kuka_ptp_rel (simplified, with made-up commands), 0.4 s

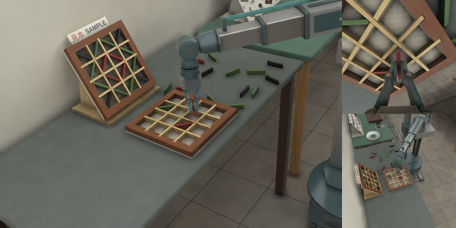R joints 44 85 120 124 5 -85 90, 565 -476 62, 6 7 -100, -71 70 0, 7. Torso joints 646. Camera 1592 309 910, -63 -54 -56, -61 79 -9

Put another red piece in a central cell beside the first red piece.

PTP_REL {A1 -0.06, A2 -0.97, A3 1.1, A4 1.1, A5 0.00, A6 0.96, A7 -0.02}
GRIP(0.0)
